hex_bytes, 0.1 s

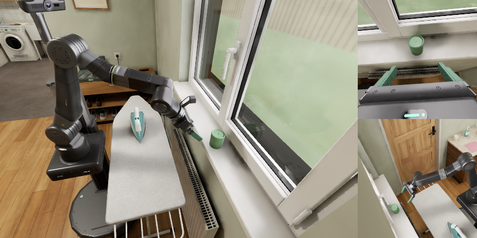R 91 494 559, 63 76 16, 26 -1 -96, 110. Camera 1704, 2 62 79, 100 -4 0

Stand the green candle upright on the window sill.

done
